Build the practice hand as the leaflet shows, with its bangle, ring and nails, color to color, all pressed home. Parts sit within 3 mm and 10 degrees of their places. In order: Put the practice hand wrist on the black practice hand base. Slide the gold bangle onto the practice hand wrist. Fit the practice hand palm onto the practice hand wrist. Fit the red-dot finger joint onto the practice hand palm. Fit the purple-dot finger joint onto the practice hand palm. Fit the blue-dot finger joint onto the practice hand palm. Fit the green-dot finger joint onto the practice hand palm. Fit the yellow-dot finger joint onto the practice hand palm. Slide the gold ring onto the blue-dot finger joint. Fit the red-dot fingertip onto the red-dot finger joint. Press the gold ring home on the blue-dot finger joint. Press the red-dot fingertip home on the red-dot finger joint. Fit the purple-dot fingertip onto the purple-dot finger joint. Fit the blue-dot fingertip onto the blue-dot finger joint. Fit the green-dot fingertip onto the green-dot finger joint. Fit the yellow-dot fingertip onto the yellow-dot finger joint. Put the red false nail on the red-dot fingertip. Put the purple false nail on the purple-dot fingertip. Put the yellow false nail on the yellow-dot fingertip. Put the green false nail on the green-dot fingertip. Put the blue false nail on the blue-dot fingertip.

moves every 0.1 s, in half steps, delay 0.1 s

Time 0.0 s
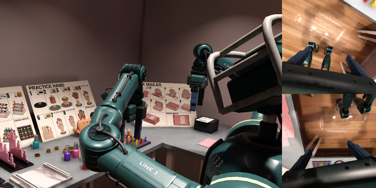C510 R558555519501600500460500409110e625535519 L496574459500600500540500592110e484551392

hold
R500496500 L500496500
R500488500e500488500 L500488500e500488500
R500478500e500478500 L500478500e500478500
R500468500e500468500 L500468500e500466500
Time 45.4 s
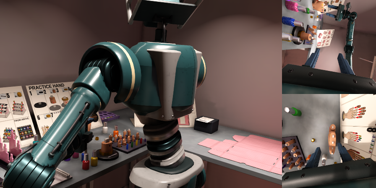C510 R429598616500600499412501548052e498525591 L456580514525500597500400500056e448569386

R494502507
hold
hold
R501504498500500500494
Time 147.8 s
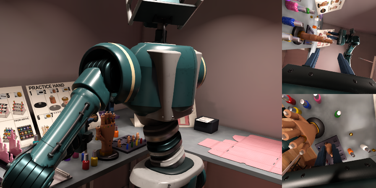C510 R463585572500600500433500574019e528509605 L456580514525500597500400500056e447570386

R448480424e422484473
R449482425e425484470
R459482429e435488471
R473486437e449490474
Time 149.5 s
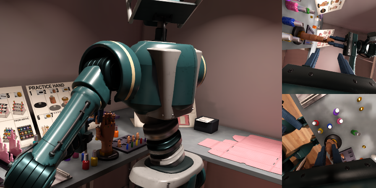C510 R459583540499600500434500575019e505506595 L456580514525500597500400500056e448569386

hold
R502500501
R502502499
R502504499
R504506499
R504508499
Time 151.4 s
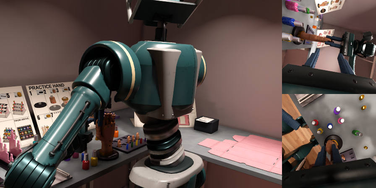C510 R459587540499600500434500575019e505508595 L456580514525500597500400500056e448569386

R501512498
R502514499
R502516499
R504516501
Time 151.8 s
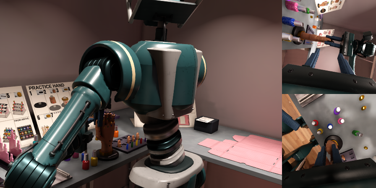C510 R459587540499600500434499575019e504508595 L456580514525500597500400500056e448569386

R503516503499500498500
hold
hold
R504514501
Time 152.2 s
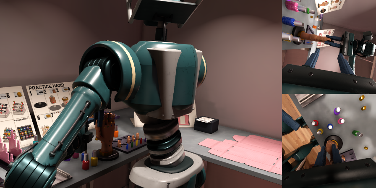C510 R459587540499600499434500575019e505508595 L456580514525500597500400500056e448569386

R504512501
R504508501
R504504501
R504500501
R502498499
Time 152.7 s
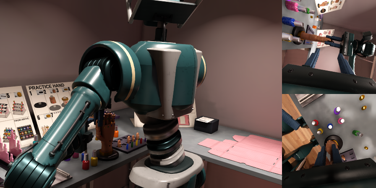C510 R459587540499600499434500575019e505508595 L456580514525500597500400500056e448569386

R502496499
R502494499
R500494500
hold
hold
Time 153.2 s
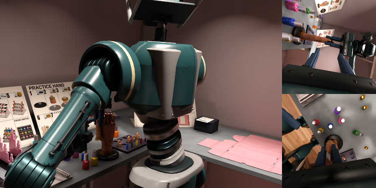C510 R460587540499600499434500575019e505508595 L456580514525500597500400500056e448569386

hold
hold
R500496500
R502492501
R502490499
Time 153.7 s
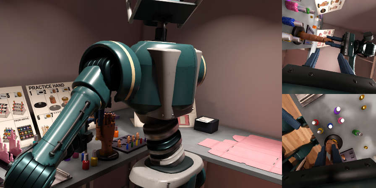C510 R460585540500600499434500575019e505507595 L456580514525500597500400500056e448569386

hold
R498500499
R498506499
R498510499
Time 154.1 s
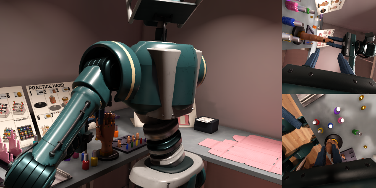C510 R460585540500600499434500575019e505507595 L456580514525500597500400500056e448569386

R500512500
R502512499
R500510500
R500510500
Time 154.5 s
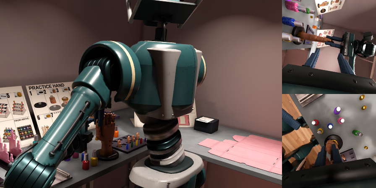C510 R460587540499600500434500575019e505508595 L456580514525500597500400500056e448569386

R500510500
R502512501
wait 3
R502510501
R502508501e499496498
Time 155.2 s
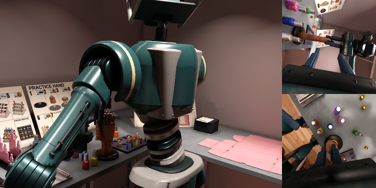C510 R459587540499600500434500575019e505509595 L456580514525500597500400500056e448569386

R501506502
R501504502
R501502502
R501500502
hold
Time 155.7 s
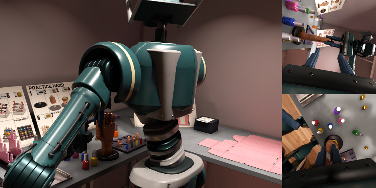C510 R460587540500600499434501575019e505508595 L456580514525500597500400500056e448569386

R500500500
hold
hold
R499500502500500500515
R499500502500500500512
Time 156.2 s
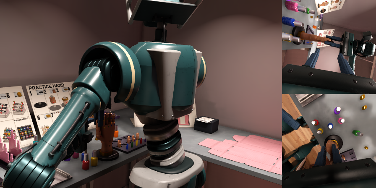C510 R459587540500600499434500575019e505508595 L456580514525500597500400500056e448569386

hold
hold
hold
hold
R501494498
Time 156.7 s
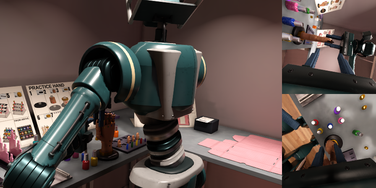C510 R459587540500600499434501575031e505508595 L456580514525500597500400500056e448569386

R501486498
R501472498
R502460499
R504450501500498500500
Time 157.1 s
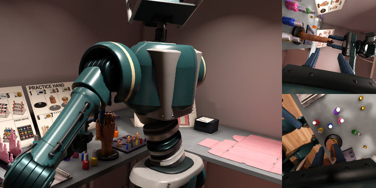C510 R460581540500600499434500575031e506505595 L456580514525500597500400500056e448569386

R505450503500496500505
R510454511500490500500
R514462518500484500500
R520472528500482500500
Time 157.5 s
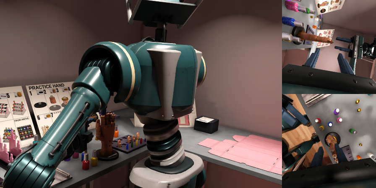C510 R461571542499600499429500570036e511500597 L456580514525500597500400500056e448569386

R524484535501480498500
R525494540501482498500
R526502542500488500503
R525506538500494500500
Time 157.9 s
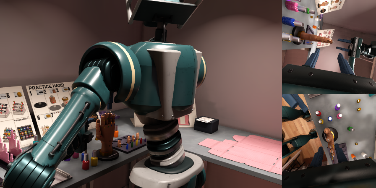C510 R467569550500600499421500561036e521501601 L456580514525500597500400500056e448569386

R521506530500498500497e536500512
R515504521
R509502513
R505502505
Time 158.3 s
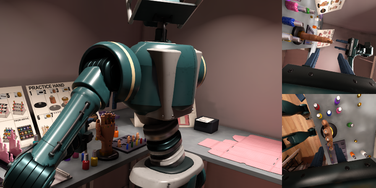C510 R470570555500600499420500560033e527501603 L456580514525500597500400500056e448569386

R501502502
hold
hold
R499504498500500500503
R497510497
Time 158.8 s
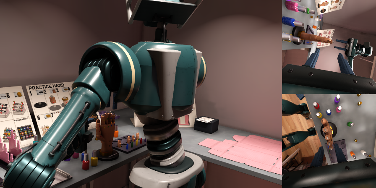C510 R471571555500600499420500560033e527501603 L456580514525500597500400500056e448569386

R495516497500500500495
R493522494
R493530496
R496534499
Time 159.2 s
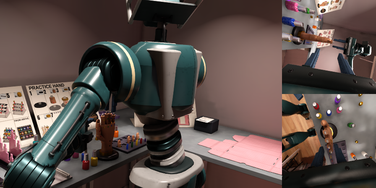C510 R469576554500600499420500560031e524504603 L456580514525500597500400500056e448569386

R499536502
R502538501
R504536501
R504534501
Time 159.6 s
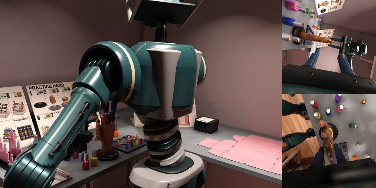C510 R469583554500600499420501560031e523508603 L456580514525500597500400500056e448569386

R500526500
R499516498
R498508499
hold
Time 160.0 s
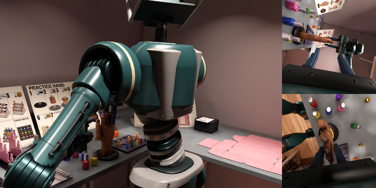C510 R469587554500600499420500560031e522510603 L456580514525500597500400500056e448569386

R500500500
hold
R500498500500500500482
hold
R500500500
hold
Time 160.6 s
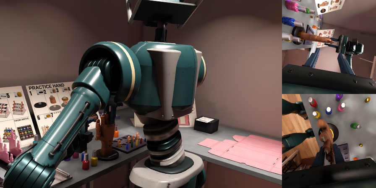C510 R469587554500600499420500560020e522510603 L456580514525500597500400500056e448569386

hold
hold
R500500500500500500493
R498500499
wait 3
R498498499
hold
hold
R498498501
hold
hold
R498494499
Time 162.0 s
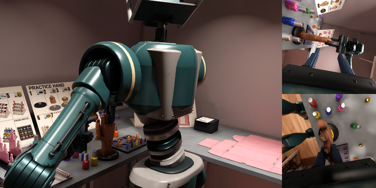C510 R469587554500600499420501560020e522510603 L456580514525500597500400500056e448569386

R496488499
R496480499
R498476499
R498474499e504480499
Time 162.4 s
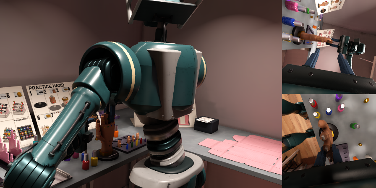C510 R469584554500600499420501560020e523508603 L456580514525500597500400500056e448569386

R498474499
R499472502
R499472502
R499476502
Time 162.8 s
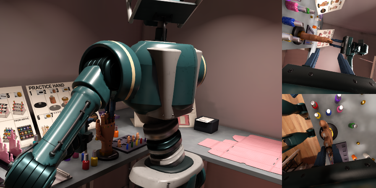C510 R469578555500600499420500560020e524505603 L456580514525500597500400500056e448569386

R499484502
hold
R500500500
R500506500
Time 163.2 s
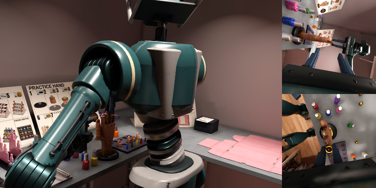C510 R469576555500600499420500560020e524504603 L456580514525500597500400500056e448569386

R501510498
R501510498
R501512498
hold
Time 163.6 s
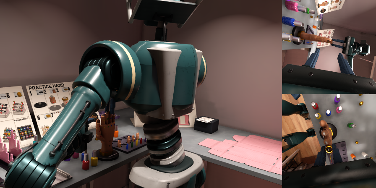C510 R469576555500600499420500560020e524504603 L456580514525500597500400500056e448569386

hold
R500510500
R500508500
R500504500500500500500
R501500498
R501498498
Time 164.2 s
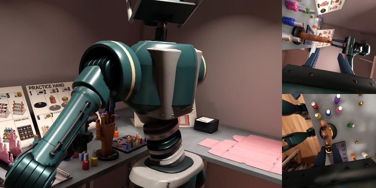C510 R469576555500600499420500560020e524504603 L456580514525500597500400500056e448569386

R500496500
hold
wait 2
R502500501
R502498499
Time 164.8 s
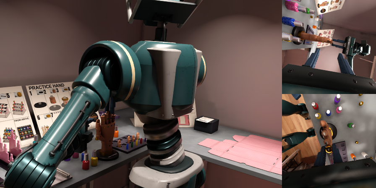C510 R469576555500600499420500560020e524504603 L456580514525500597500400500056e448569386

hold
R500502500
R500506500
R502510499
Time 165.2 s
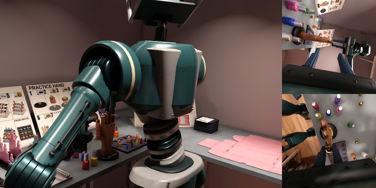C510 R469576554500600499420500560020e524504603 L456580514525500597500400500056e448569386

R502508499
R500506500
hold
hold
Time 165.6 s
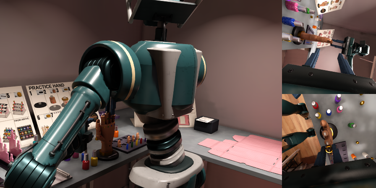C510 R469577554500600499420500560020e524505603 L456580514525500597500400500056e448569386

hold
R500504500
R500506500
R499510498
R497512497
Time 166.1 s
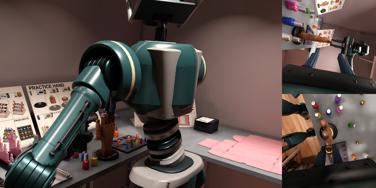C510 R469578554500600499420500560020e524506603 L456580514525500597500400500056e448569386

R499516498
R499518498
R499522498
R499522498
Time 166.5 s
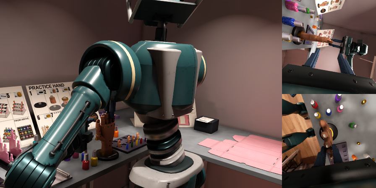C510 R469581554500600500420500560020e523507603 L456580514525500597500400500056e448569386

R499520498
R501518498
R498512499
R498508499
